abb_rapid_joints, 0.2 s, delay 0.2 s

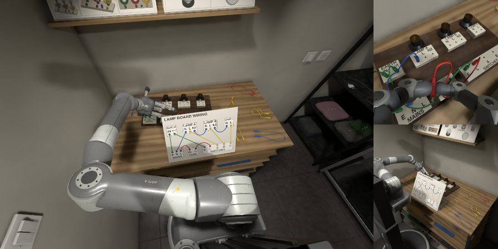R joints -83 83 -78 94 37 51 124, 673 231 165, 51 -46 -73, -65 -76 2, 5, tips 0 -18 157, 30 126 155, 0 9 158, -30 123 158. Torso joints 838. Base. Head -9 55. Camera 11 145 876, 56 -9 -82, -16 -99 0
MoveAbsJ [-83.2,82.6,-78.1,93.5,37.4,51.4,124.5], vmax, fine, tool0;
g_MoveTo 4.5;
Set_thumb [0.0,-18.3,157.3];
Set_index [30.3,126.3,155.5];
Set_middle [0.0,9.5,158.4];
Set_ring [-30.3,123.5,158.2];
Set_torso [837.8];
Set_base [0.0,0.0,0.0];
Set_head [-9.3,55.1];

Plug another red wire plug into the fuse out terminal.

MoveAbsJ [-81.4,95.2,-78.4,94.6,42.6,42.2,133.8], vmax, fine, tool0;
g_MoveTo 0.0;
Set_thumb [0.0,-10.4,153.1];
Set_index [30.3,126.2,155.5];
Set_middle [0.0,-2.5,151.1];
Set_ring [-30.3,124.9,156.8];
Set_base [-0.1,0.0,0.0];
